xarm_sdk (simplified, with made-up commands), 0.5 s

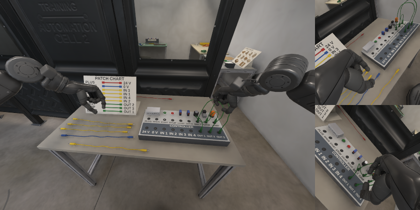R 460 -276 1091, 0 1 -100, 98 22 0, 12, tips 17 28 106, 17 66 108, 6 44 74, -10 40 66, -22 39 59. L 452 245 1102, -18 -28 -94, -85 53 0, 12, tips 15 -28 124, 15 -66 125, 6 -44 74, -10 -40 66, -21 -39 60. Base. Head 0 34. Camera 107 -4 1383, 79 0 -61, 0 -100 0
right.set_servo_cartesian([460.3, -275.8, 1090.5, -179.8, -0.3, 102.6])
right.set_gripper_position(105)
right.move_thumb(17.4, 28.0, 106.5)
right.move_index(17.3, 66.2, 108.0)
right.move_middle(6.2, 43.5, 74.3)
right.move_ring(-9.8, 40.4, 66.0)
right.move_little(-21.6, 39.2, 59.5)
left.set_servo_cartesian([452.5, 244.7, 1101.9, 179.7, -19.7, -122.1])
left.set_gripper_position(106)
left.move_thumb(14.8, -27.6, 124.4)
left.move_index(15.2, -65.5, 125.2)
left.move_middle(6.2, -43.8, 74.4)
left.move_ring(-10.1, -40.4, 66.2)
left.move_little(-21.3, -39.1, 59.9)
base.move(0.0, 0.0, 0.0)
head.move(-0.1, 34.5)

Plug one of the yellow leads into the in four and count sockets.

right.set_servo_cartesian([458.7, -271.5, 1092.5, -179.9, -0.2, 102.7])
right.set_gripper_position(104)
right.move_thumb(16.9, 27.8, 106.2)
right.move_index(17.5, 66.5, 107.9)
right.move_middle(6.2, 43.7, 74.2)
right.move_ring(-9.8, 40.6, 66.3)
right.move_little(-21.3, 39.3, 60.0)
left.set_servo_cartesian([450.9, 249.2, 1101.7, 179.8, -19.7, -122.0])
left.set_gripper_position(108)
left.move_thumb(14.6, -27.5, 124.8)
left.move_index(15.0, -65.6, 125.8)
left.move_middle(6.1, -43.7, 74.4)
left.move_ring(-9.8, -40.4, 66.7)
left.move_little(-20.9, -39.0, 60.2)
base.move(0.0, 0.4, 0.0)
head.move(-0.2, 34.5)
